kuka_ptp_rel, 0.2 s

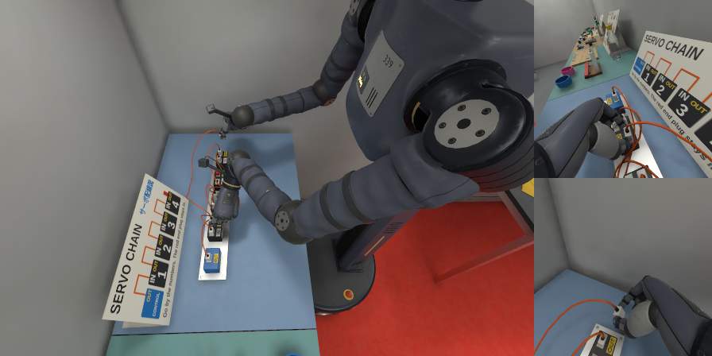R joints 4 19 -24 97 -24 -89 122, 490 -305 851, 41 0 -91, 1 -100 0, 7, tips 15 31 125, 15 61 126, 7 45 64, -10 43 57, -22 42 52. L joints 36 -1 -78 61 2 -100 164, 501 50 801, 41 1 -91, 1 -100 0, 4, tips 14 -34 124, 17 -60 126, 6 -45 63, -10 -43 56, -22 -42 51. Torso joints 839. Base. Camera 349 437 1560, -3 -59 -81, -100 3 2

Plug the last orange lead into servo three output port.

R: PTP_REL {A1 -0.06, A2 0.05, A3 0.04, A4 0.07, A5 0.03, A6 0.03, A7 0.01}
R: GRIP(0.0)
L: PTP_REL {A1 -0.08, A2 0.06, A3 -0.02, A4 0.32, A5 -0.06, A6 -0.26, A7 0.06}
L: GRIP(0.0)
